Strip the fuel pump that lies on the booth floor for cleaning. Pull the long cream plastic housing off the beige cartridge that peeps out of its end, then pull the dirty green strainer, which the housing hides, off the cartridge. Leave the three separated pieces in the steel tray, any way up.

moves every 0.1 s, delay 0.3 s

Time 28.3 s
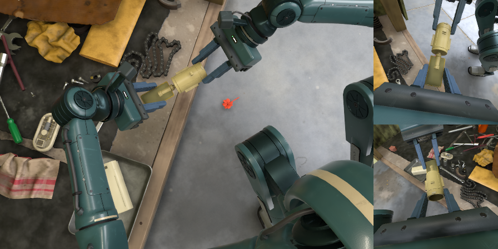C579 R509677315433565465454500589039e621647333 L485683302561573531546499411036e477630215

L490502495
hold
hold
L497503495500497500500
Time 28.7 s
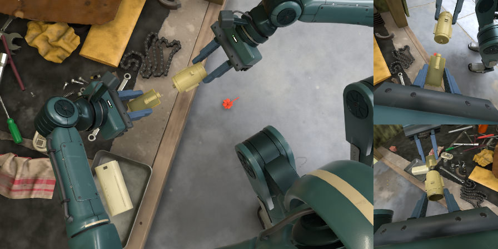C579 R509677315433565465454500589039e621647333 L477684297561573531546499411036e476629214

L493506488500494500500
L488511479499489501500
L484515472498486501500
L481518467498483501500
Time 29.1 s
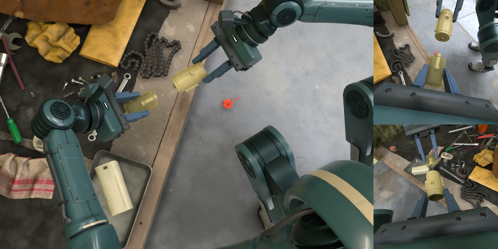C579 R509677315433565465454500589039e621647333 L476684296560573531547499412036e476629213

L479520464498481501500
L478520463498481501500
L478521462498481501500
L478521462498481501500
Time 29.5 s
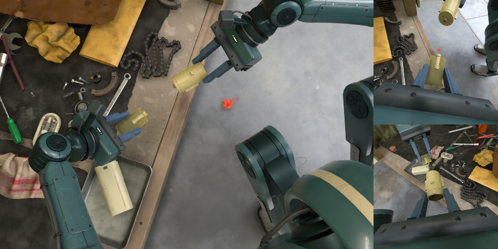C579 R509677315433565465454500589039e621647333 L470690285552575541563498423036e478623203

L478521462498481501500
L478521462497481501500
L477521461497481501500
L477521461498481501500
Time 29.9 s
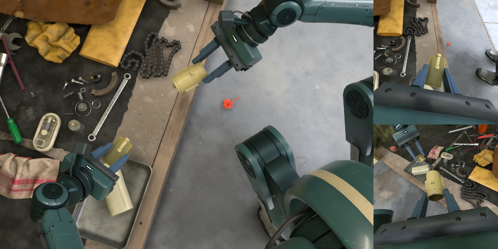C579 R509677315433565465454500589039e621647333 L460699269538577552583498444036e481617192

L477522460498481502500
L477522460498481502500
L477523460498481501500
L479528465498483501500
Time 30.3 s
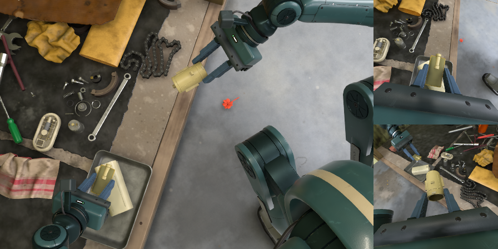C579 R509677315433565465454500589039e621647333 L451706255523579557594498465036e487620185

L483532472498487501500
L490530483498492501500
L495522493499496501500
L498512498
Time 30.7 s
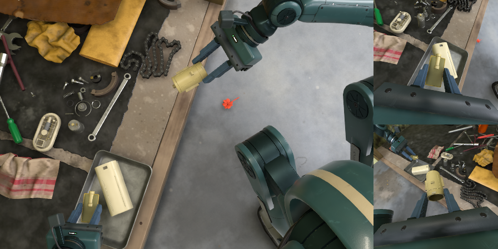C579 R509677315433565465454500589039e621647333 L441717237504581558600499495036e493626183

L500505500
hold
hold
L501505500
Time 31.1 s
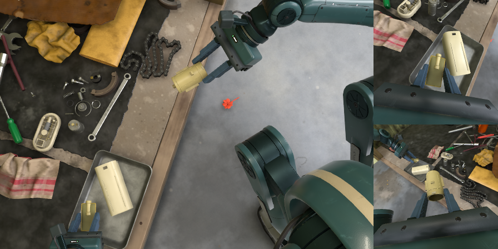C579 R509677315433565465454500589039e621647333 L438727232499582557600500502036e495634187

L501511500
L501519500
L500523500
L500523500
